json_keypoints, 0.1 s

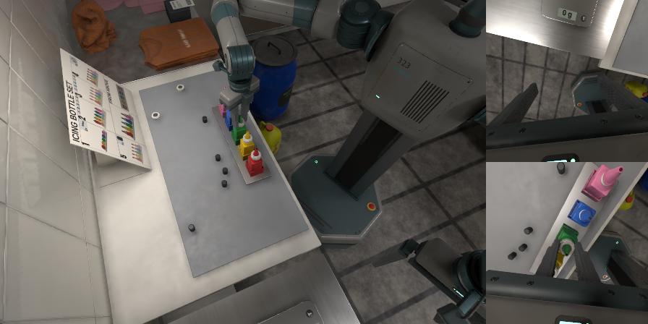R 423 -369 132, 0 1 -100, -100 0 0, 32. L 550 262 297, 0 0 -100, 0 -100 0, 128. Base. Camera 826 55 876, -35 -35 -87, -73 69 2
{"right": {"points": [422.5, -369.8, 252.3, 448.6, -369.2, 132.4, 396.6, -369.1, 132.3]}, "left": {"points": [550.8, 261.8, 416.8, 550.5, 187.8, 296.8, 550.5, 335.8, 296.9]}, "base": [0.0, 0.0, 0.000]}

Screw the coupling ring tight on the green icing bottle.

{"right": {"points": [421.9, -369.4, 252.4, 445.3, -367.9, 132.4, 398.3, -370.7, 132.4]}, "left": {"points": [550.6, 261.8, 416.9, 550.5, 187.8, 296.9, 550.4, 335.8, 296.9]}, "base": [0.1, -0.1, 0.000]}
